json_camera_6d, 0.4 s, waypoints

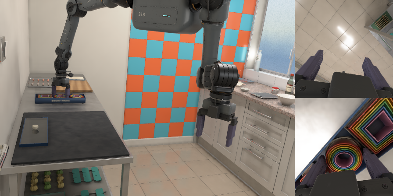R -556 -10 1734, -10 96 25, -95 -17 27, 87. L 218 129 889, -9 96 26, -79 -23 57, 94. Base. Camera 524, 9 -96 -26
{"right": {"position": [-0.556, -0.010, 1.734], "rotation": [-0.300, 0.210, -0.931, -0.949, -0.167, 0.268], "gripper": 0.087}, "left": {"position": [0.218, 0.129, 0.889], "rotation": [-0.607, 0.153, -0.780, -0.790, -0.227, 0.570], "gripper": 0.094}, "base": [0.000, 0.000, 0.000]}

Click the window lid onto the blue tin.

{"right": {"position": [-0.553, -0.038, 1.721], "rotation": [-0.300, 0.210, -0.931, -0.949, -0.167, 0.268], "gripper": 0.086}, "left": {"position": [0.219, 0.129, 0.890], "rotation": [-0.607, 0.153, -0.780, -0.790, -0.227, 0.570], "gripper": 0.094}, "base": [0.000, 0.000, 0.000]}
